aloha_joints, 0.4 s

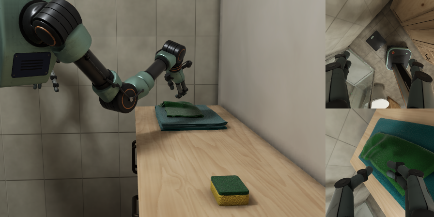R joints 41 -4 80 -160 82 -72, 725 -111 125, 57 41 -72, -4 -86 -52, 30, tips 0 -24 145, 12 24 147, -12 23 147. L joints -25 136 122 -62 45 -59, 411 362 130, 0 0 -100, 0 -100 0, 126, tips 0 75 145, 12 -74 147, -12 -74 147. Torso joints 733. Camera -521 -1102 348, 75 64 -19, 65 -76 0
[-0.437, 2.378, 2.132, -1.088, 0.785, -1.024, 1.00, 0.000, 0.075, 0.145, 0.012, -0.074, 0.147, -0.012, -0.074, 0.147, 0.713, -0.076, 1.390, -2.796, 1.435, -1.256, 0.24, 0.000, -0.024, 0.145, 0.012, 0.024, 0.147, -0.012, 0.023, 0.147, 0.733]

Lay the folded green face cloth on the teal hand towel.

[-0.437, 2.376, 2.131, -1.090, 0.787, -1.025, 1.00, 0.000, 0.075, 0.145, 0.012, -0.074, 0.147, -0.012, -0.074, 0.147, 0.700, -0.023, 1.410, -2.776, 1.547, -0.976, 0.24, 0.000, -0.024, 0.145, 0.012, 0.023, 0.146, -0.012, 0.023, 0.146, 0.733]
